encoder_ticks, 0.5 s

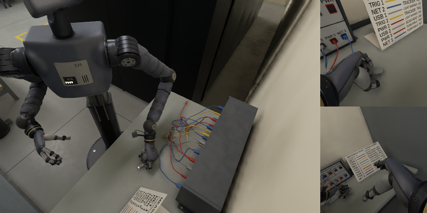R joints -43 8 9 138 74 -43 -2, 315 -116 242, 22 86 -46, 97 -14 20, 96, tips 15 -12 123, 21 106 124, 4 106 125, -13 107 122, -28 104 102. L joints -22 43 -26 110 -7 -30 88, 373 225 20, 18 -46 -87, -94 -35 0, 14, tips 17 -26 106, 17 -68 108, 6 -43 74, -10 -40 66, -22 -39 59. Torso joints 881. Base. Camera 749 209 979, -62 16 -77, 22 98 3
1559,2137,2145,3615,2886,1560,2025,96,15,-12,123,21,106,124,4,106,125,-13,107,122,-28,104,102,1802,2539,1754,3297,1974,1709,3047,14,17,-26,106,17,-68,108,6,-43,74,-10,-40,66,-22,-39,59,881,0,0,2048

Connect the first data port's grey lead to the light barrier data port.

1560,2137,2145,3614,2886,1560,2026,96,15,-12,123,21,106,124,4,106,125,-13,107,122,-28,104,102,1838,2521,1721,3243,1980,1742,3023,14,17,-26,106,17,-68,108,6,-43,74,-10,-40,66,-22,-40,59,881,0,0,2048
